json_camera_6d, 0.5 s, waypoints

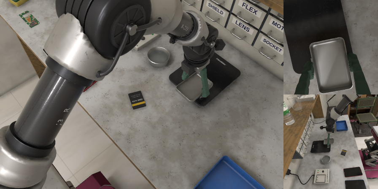R 175 -33 901, 15 43 89, 65 64 -42, 74. Camera 808, 0 -54 -84
{"arm": {"position": [0.175, -0.033, 0.901], "rotation": [0.746, -0.640, 0.181, 0.648, 0.637, -0.417], "gripper": 0.074}}

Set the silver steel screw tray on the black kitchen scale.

{"arm": {"position": [0.220, -0.085, 0.932], "rotation": [0.739, -0.650, 0.175, 0.655, 0.633, -0.413], "gripper": 0.065}}
